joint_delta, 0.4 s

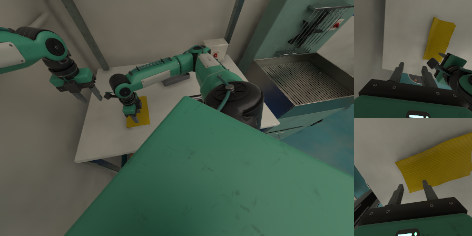R joints 64 54 -76 123 74 -93 30, 461 -228 57, -1 0 -100, 61 -80 0, 53. L joints 115 -4 -113 78 120 -73 31, 564 -134 216, 0 0 -100, -67 -74 0, 50. Torso joints 657. Camera 94 -60 584, 30 -44 -85, -83 -56 0

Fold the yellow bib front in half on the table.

R504495493511499499414500
